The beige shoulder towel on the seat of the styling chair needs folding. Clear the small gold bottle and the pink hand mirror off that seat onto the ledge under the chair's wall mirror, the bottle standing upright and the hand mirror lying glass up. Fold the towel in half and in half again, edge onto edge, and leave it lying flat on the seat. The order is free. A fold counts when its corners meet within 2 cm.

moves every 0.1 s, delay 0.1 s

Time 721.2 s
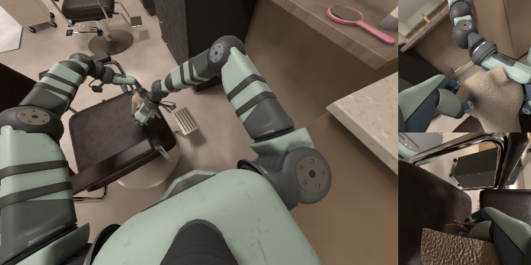C564 R434637336455587522453497412003t514535603i518550605m504551605r489547603e520553332 L432619359511598484414501448009t513471604i518449606m504450605r489453603e417559285

R504491499496508492500 L511500505503500502500
R505491499496509492500m500496499 L511500504503500502500
R505491499496509492500t501512495i500489496r500499500 L511499504504500503500
R504492499496508493500 L511499503503500502500
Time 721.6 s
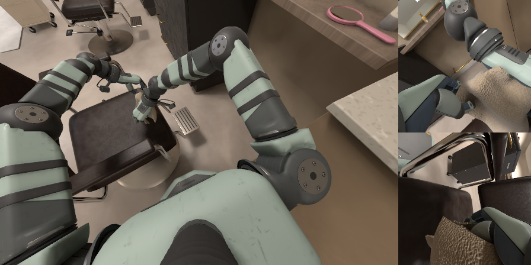C564 R437634336468592521441499419003t514534603i518550606m503551605r489546603e520548331 L436620361508599489414501448009t513471604i518449606m504450605r489453603e419557285

R503494499498505496500t501513495r500499499 L507499502502500501500
R502498499499502498500
hold
Rm500496498r500499500
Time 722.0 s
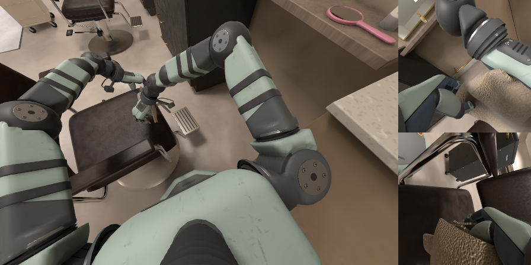C564 R438633336473594521437499422003t514534603i519550606m503551605r489546602e520546330 L438620362507599490414501448009t513471604i518449606m504450605r489453603e419556285

R500499500
hold
hold
L500500500
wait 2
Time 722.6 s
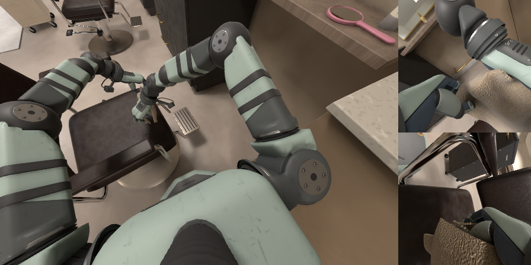C564 R437633336473594521438499422003t514534603i519550606m503551605r489545602e520546330 L438620363507599490414501448009t513471604i518449606m504450605r489453603e420557285

hold
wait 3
R503499500e504503503 L503499499500500501500
R514501501501503501500 L515503502499500503500
R525503503502506503500 L527507505498500505500
